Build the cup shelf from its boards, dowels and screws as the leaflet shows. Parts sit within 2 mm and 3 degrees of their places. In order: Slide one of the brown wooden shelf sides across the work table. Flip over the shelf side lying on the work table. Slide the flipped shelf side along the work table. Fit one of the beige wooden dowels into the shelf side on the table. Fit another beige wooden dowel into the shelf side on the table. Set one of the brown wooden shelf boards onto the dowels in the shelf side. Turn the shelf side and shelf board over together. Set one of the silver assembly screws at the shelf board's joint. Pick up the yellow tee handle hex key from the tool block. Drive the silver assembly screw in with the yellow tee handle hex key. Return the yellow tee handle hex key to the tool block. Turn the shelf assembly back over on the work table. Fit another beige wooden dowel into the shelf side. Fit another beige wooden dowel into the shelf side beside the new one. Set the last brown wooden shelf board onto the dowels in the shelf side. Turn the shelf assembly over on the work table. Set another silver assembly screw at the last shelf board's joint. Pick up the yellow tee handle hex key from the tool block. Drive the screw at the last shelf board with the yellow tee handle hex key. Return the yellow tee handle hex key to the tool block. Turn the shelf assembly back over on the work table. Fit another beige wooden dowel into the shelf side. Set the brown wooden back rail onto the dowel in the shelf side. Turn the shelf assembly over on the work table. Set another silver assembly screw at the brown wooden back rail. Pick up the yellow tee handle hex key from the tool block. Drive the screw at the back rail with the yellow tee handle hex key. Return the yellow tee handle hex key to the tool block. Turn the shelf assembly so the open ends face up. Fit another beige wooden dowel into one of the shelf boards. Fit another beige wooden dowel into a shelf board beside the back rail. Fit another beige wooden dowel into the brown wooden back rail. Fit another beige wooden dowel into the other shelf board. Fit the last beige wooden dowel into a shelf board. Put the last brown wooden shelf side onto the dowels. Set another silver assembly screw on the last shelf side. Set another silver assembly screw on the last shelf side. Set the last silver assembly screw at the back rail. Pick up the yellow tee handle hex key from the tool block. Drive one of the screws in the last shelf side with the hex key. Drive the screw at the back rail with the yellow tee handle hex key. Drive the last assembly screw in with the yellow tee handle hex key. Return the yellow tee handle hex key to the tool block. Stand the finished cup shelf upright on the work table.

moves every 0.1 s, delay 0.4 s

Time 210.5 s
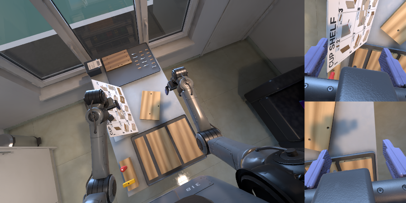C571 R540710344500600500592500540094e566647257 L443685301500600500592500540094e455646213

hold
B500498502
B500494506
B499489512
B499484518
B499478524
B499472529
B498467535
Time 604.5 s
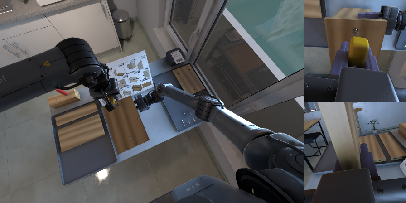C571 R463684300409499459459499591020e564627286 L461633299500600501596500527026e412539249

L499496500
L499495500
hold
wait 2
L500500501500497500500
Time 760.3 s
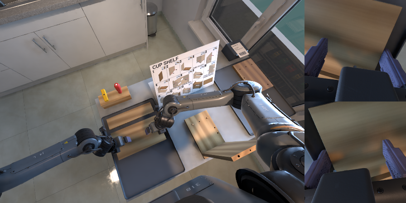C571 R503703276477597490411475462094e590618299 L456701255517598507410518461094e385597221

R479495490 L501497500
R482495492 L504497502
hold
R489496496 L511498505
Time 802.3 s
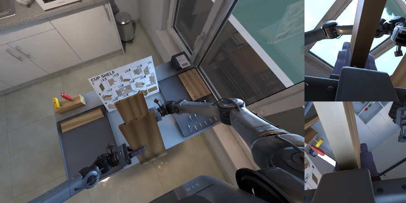C572 R482702287408500460532441426020e584632284 L491676251592501539468560574021e388614191

R500509496484500493500 L492496514484500492500
R500509496483500492500 L492496515483500492500
R500508494482501492500 L491496516482500492500
R501507493482501492500 L491497516482500492500e500499507
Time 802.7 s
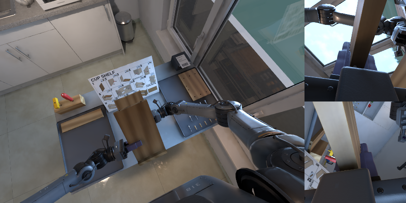C572 R481706285408500460524420444020e582635281 L487671258592500539476580556021e386612190

R501506494483501493500 L491498516483500493500
R501504496484501493500 L491498517484500493500
R502503494484501492500 L491499517484500493500
R502503493483500492500 L491500517483500492500
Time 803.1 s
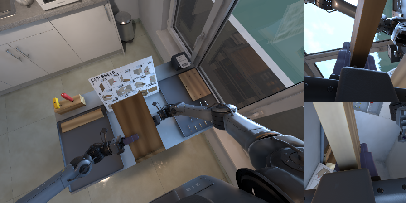C572 R482711282408501460514407467020e578637279 L483669264592500539486593533021e386612191

R501502493482500492500 L491501518482500492500
R500500493483501492500 L490501518483500493500
R501499494484501492500 L491502517484500493500
R502499494484500492500 L492503517484500493500
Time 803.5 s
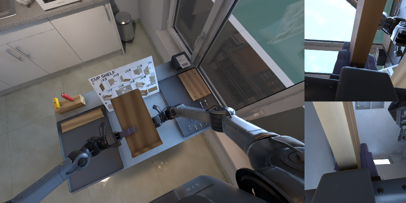C572 R483713279408501460503400491020e577638277 L479669272592499539497600509021e387612194

R502495495484500492500 L492501517483500493500
R501490494483501492500 L491499517483500493500
R502485494483501492500 L492495517483500492500
R501480495483500492500 L492492516483500492500
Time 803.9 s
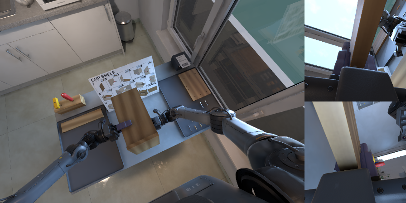C572 R483714275409501459492402517020e577639275 L475670280592499539508598483021e388614196

R500477496483500492500e520502488 L492490516483500493500
R500476497484501492500 L492491515484500493500
R500477497484501492500 L493494515484500493500
R501478497483501492500 L494497515483500492500
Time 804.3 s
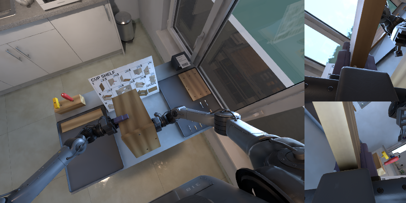C572 R484710271409501459481411541020e583640273 L471670287592499540519589458021e390616199

R500480498483501492500 L493500515482500492500
R499483499483501492500 L493504514483500493500
R499485499484501492500 L494506513484501493500
R498486500484501492500 L495508511484501493500
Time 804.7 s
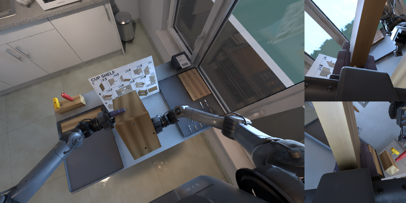C572 R484700269409501459471427562020e591640268 L467667294591499540528573438021e391616201

R498489500484500492500 L496513510484500493500
R498493501483501492500 L495518510483500493500
R497497502483501492500 L496522510483501493500
R496500503484501492500 L496525509484501493500
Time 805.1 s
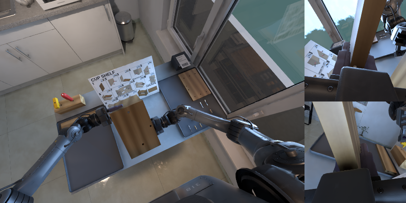C572 R484692268409500459464449578020e596641263 L463669300591499540535551421021e394618206

R496501503485501493500 L496525508485501494500
R497501503486501493500 L498523506486501495500
R497500503490501495500 L499516504490501496500
R497500503494501496500 L500510503494501497500
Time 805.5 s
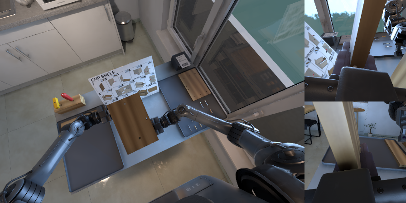C572 R484689267409500459460475588020e596642261 L461677304591499540539525411021e400622212

L500504502497501499500
R498499502499500499500 L501500501499500500500
hold
R498499501
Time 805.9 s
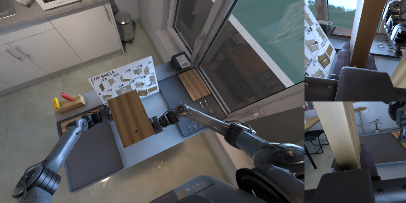C572 R482690268408499460460497592020e594643260 L459688306592500540540503408021e408625221

hold
R499500501
R499502501501500498500 L501500501
R499504501 L501502501
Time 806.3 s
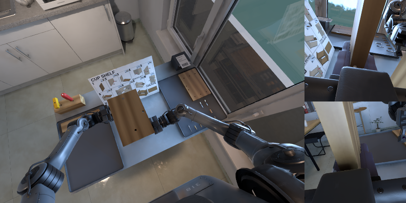C572 R482690268408499460460500592020e593643260 L459689307592500540540499408021e410625222

R499505501 L501503501501501499500
R499505501501500498500 L501503501
R500504501501500498500 L501502502
R500503501 L500502502
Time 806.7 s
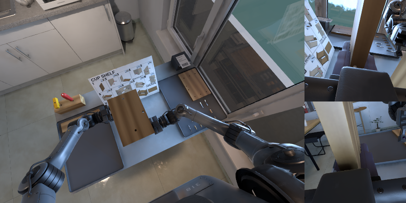C572 R482690268408499460460500592020e593643260 L459690307592499540540500408021e410625222

R499502501 L500501501
R499502500 L500501501
R499502500 L500501501
hold
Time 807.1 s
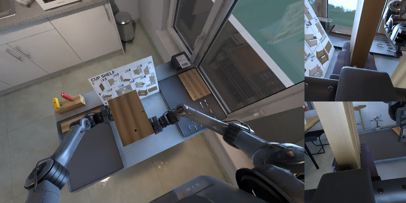C572 R482692268408501460460500592020e593643260 L459692307592498540540500408021e413626225

hold
hold
R500498500500500500500
hold
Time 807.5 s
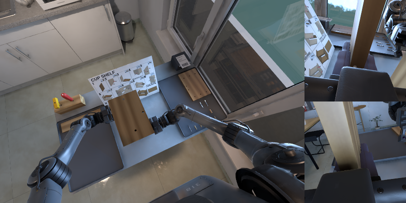C572 R482693268408500460460500592020e592643260 L459693307592498539539499408021e415627226

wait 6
R500500501500500500522 L500500501501500500527
hold
hold
hold
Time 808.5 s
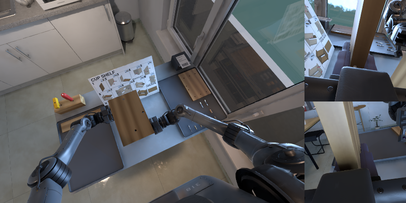C572 R482693268408500460460500592020e592643260 L459693307592498539539499408021e415627226

L500501500500500500500
L499501499
hold
hold
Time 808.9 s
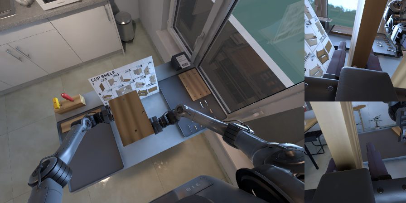C572 R482693269408500460460500592042e592643260 L459693307592498539539500408040e416627226

R501500500
R506502502 L496500498
R512503505501500499500 L490501495
R522502509 L479501490
R531501513 L470500486
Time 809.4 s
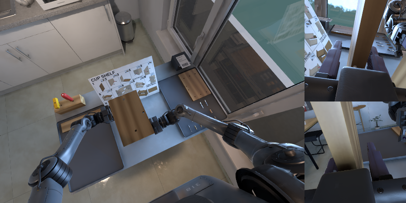C572 R482693268408500460460500592042e592643260 L459693307592498539539500408048e416627226

R537500516 L462501484
R539499517499500499484 L460501483498499501500
R537499516498501496500 L466500487496497501500
R530500513497503493500 L473499491494495502500
